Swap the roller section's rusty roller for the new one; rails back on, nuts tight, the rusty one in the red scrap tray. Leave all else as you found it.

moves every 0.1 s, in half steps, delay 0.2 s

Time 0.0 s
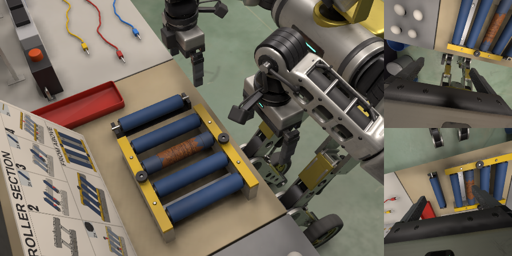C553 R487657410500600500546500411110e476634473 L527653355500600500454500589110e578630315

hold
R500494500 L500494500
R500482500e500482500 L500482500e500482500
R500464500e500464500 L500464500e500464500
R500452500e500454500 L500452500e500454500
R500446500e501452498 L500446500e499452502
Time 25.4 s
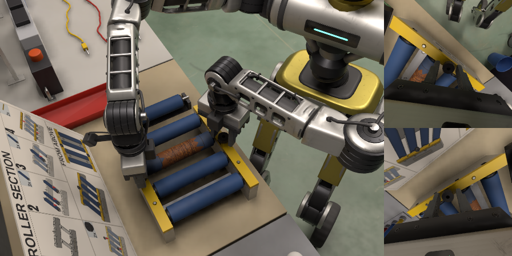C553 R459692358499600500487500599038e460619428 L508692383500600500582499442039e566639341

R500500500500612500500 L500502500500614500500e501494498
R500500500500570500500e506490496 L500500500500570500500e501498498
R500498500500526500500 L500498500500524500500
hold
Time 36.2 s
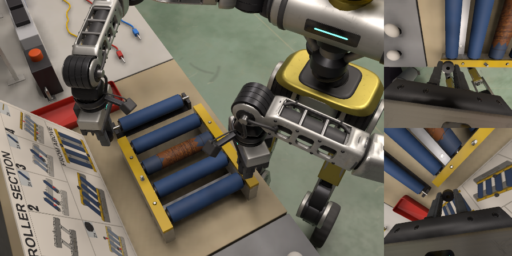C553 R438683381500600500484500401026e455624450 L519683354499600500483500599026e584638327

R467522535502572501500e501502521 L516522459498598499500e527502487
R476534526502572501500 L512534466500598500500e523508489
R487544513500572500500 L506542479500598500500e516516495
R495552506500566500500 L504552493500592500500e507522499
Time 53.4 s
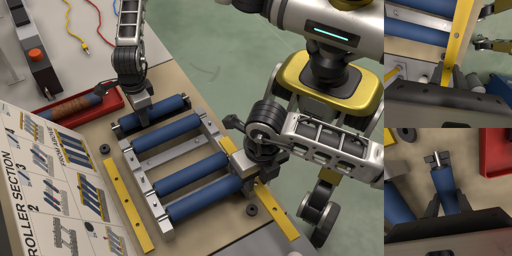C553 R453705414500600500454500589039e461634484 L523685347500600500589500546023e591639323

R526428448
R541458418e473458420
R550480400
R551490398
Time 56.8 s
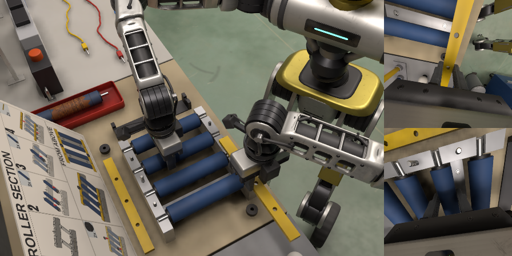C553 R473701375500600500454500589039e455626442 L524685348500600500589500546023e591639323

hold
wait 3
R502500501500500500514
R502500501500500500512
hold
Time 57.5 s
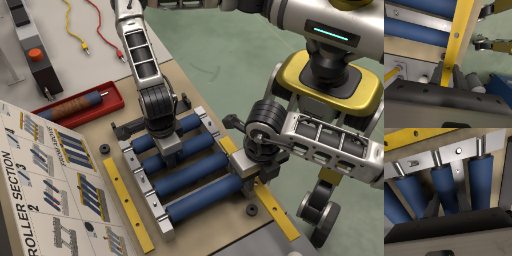C553 R473701375500600500454500589039e455626442 L524685347500600500589500546023e591639323

hold
R499486502
R499450502
R496422498500486500483
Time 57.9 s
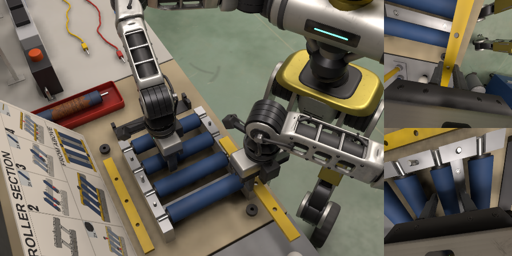C553 R473700375500600500454500589051e455626442 L524685347500600500589500546023e591639323

R489422490500454500500
R477440479500428500500
R459468462500416500500
R446488451500414500500e507498459
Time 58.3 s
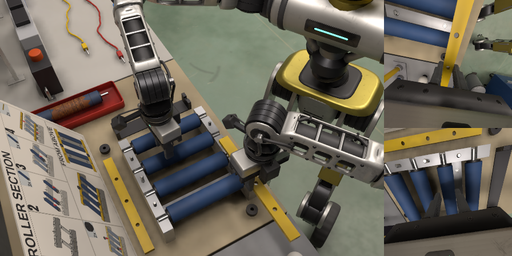C553 R472687374500600500441500581034e456621444 L524685348500600500589500546023e591639323

R442500446500412500500
R439500447500412500500
R441502448499414502500
R444506452499416502500
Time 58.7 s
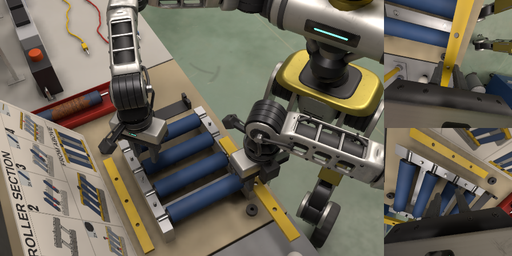C553 R462683364501600500405501530034e457621436 L524685347500600500589500546023e591639323

R452520458499418502500
R464532469499432502500
R481540484499464502500
R494538495
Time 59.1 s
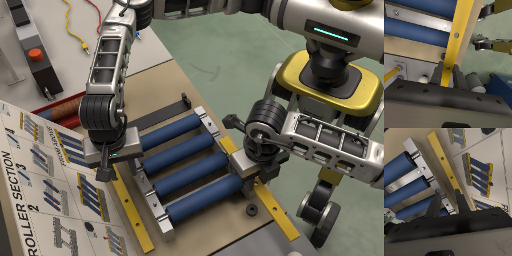C553 R450684354501600500405501469034e460625425 L524685347500600500589500546023e591639323

R498528499
R500516500
R500506500
hold
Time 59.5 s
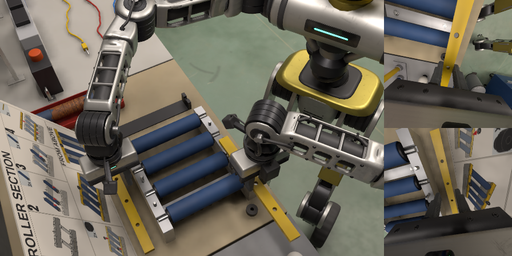C553 R447692352500600500411500454034e461629422 L524685348500600500589500546023e591639323

hold
R501526503
R501554503
R500568500
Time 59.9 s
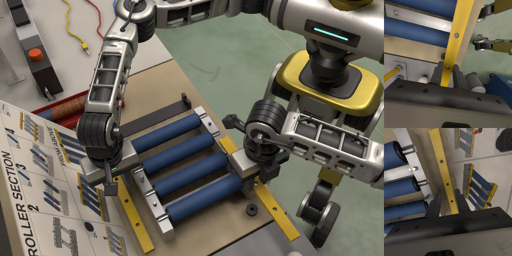C553 R447693352500600500411500454034e461629422 L524685348500600500589500546023e591639323

R501564498
R500552500
R500538500
R501520498
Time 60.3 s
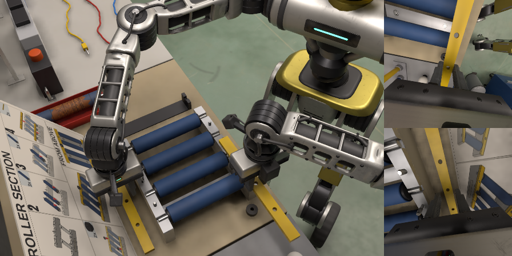C553 R448706352500600500411500454034e461635421 L524685347500600500589500546023e591639323

hold
R500500500
R500500500500500500480
hold
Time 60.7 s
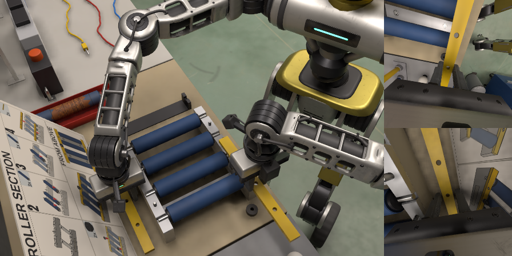C553 R447711352500600500411500454034e461638420 L524685347500600500589500546023e591639323

hold
hold
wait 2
R500468500e497478501
R500434500e496462507
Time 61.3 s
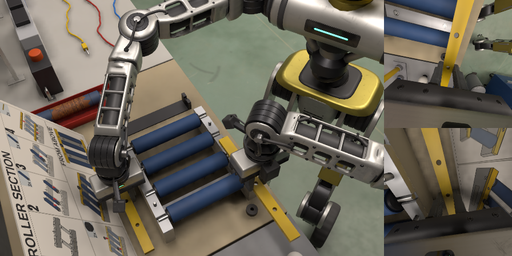C553 R447711352500600500411500454023e461638420 L524685347500600500589500546023e591639323

R500404500e496452512
R502394501 L499498506
R500410500 L486492533
R504438502 L470484565
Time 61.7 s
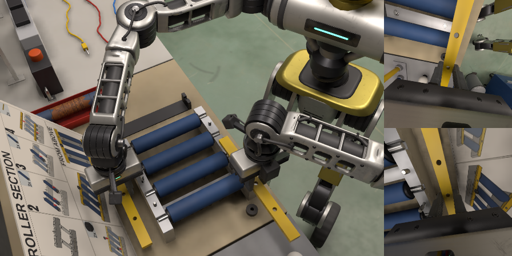C553 R448699352500600500411500454023e461631422 L524685348500600500589500546023e591639323

R518466509 L460488590
R533478519 L456496597
R540486522 L458498598
R539494521 L460498594
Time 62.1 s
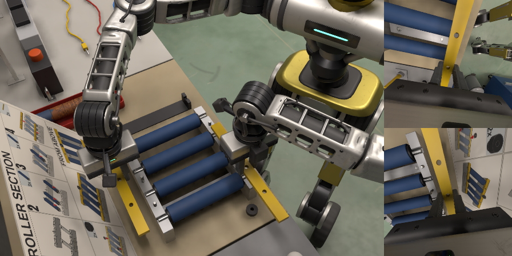C553 R448685352500600500411500454023e461625424 L519683357500600500589500546023e582639328

R532504516 L467504580e450494547
R527512513 L474512561
R516520508 L488518534
R504524504 L496522512
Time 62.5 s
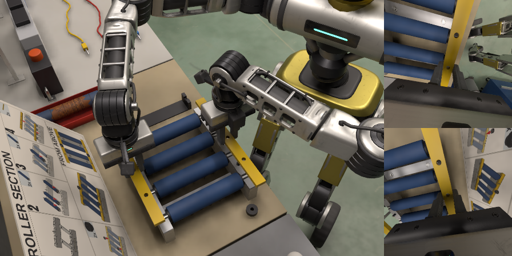C553 R457683357499600500411499454023e459623429 L509684379501600500589500546023e568638339

R500518500 L500516500
R500510500 L503510499
L503504499
hold
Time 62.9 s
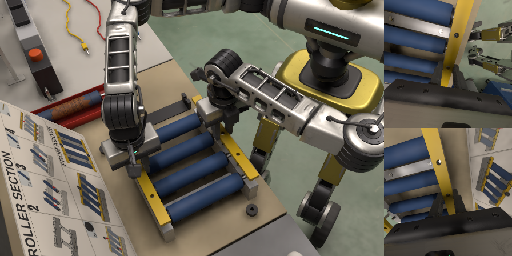C553 R459688358500600500411500454023e458624430 L508688383500600500589500546023e566640342

hold
R501500498
R503502499 L501502498
R503506499 L501508498
R503510499 L503510499
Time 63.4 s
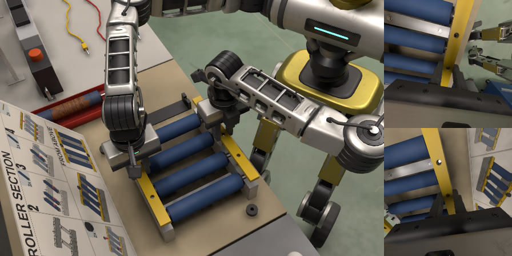C553 R459688358500600500411500454023e458624430 L508688383500600500589500546023e566640341

R501510498 L502510501
R500508500 L500510500
R500508500 L500510500
R500510500 L500510500
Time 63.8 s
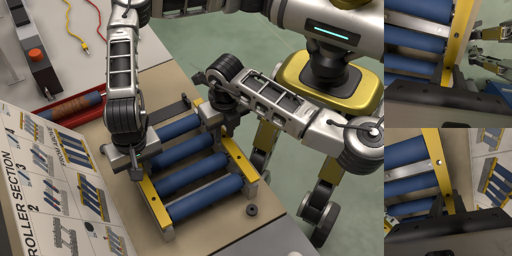C553 R459690358500600500411500454023e458625429 L508690383500600500589500546023e566642341

R500510500 L500510500
R499510502 L500510500
R499508502 L500510500
R500508500 L500508500
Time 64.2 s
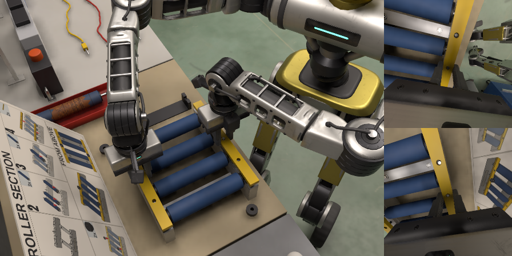C553 R459693358500600500411500454023e458626429 L508693383500600500589500546023e566643341

R501508498 L500508500
R500510500 L500508500
R500508500 L500508500
R502504501 L500506500
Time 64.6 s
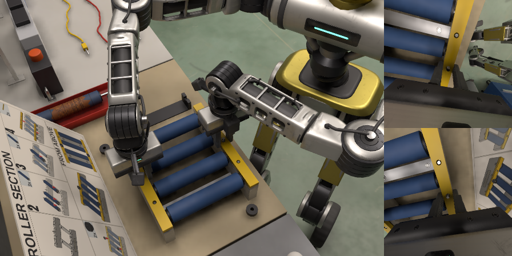C553 R459695358500600500411500454023e458627429 L508695383500600500589500546023e567644341

R500502500
R500502500
hold
R500500500 L500500500
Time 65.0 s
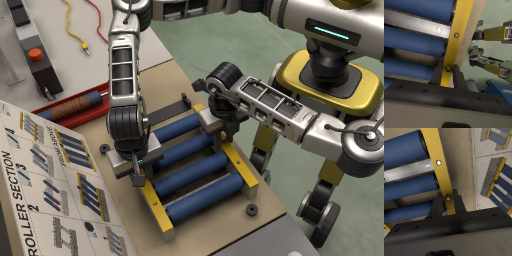C553 R459696358500600500411500454023e458628429 L508696383500600500589500546023e567644341

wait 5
R500500500500500500514 L500500500500500500515
L500500500500500500514
hold
hold
